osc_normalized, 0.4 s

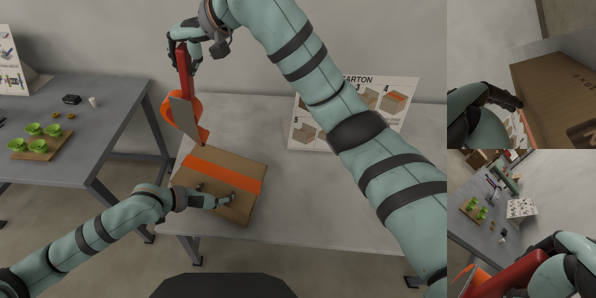R 518 85 418, 22 19 -96, 40 88 26, 16, tips 10 21 104, 19 48 106, 5 51 106. L 385 22 114, 74 -36 -56, 39 92 -7, 81, tips 11 7 102, 17 -83 106, 3 -90 105. Base. Head 0 45. Camera 120 0 619, 64 0 -77, 0 -100 0

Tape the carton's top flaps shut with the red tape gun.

[-0.033, 0.495, -0.237, 0.000, 0.000, 0.000, 0.98, 0.000, 0.000, 0.000, 0.000, 0.000, 0.000, 0.000, 0.000, 0.000, 0.000, 0.002, 0.000, 0.000, 0.000, 0.000, -0.64, 0.000, 0.000, 0.000, 0.000, 0.000, 0.000, 0.000, 0.000, 0.000, 0.000, 0.000, 0.000, 0.000, 0.000]
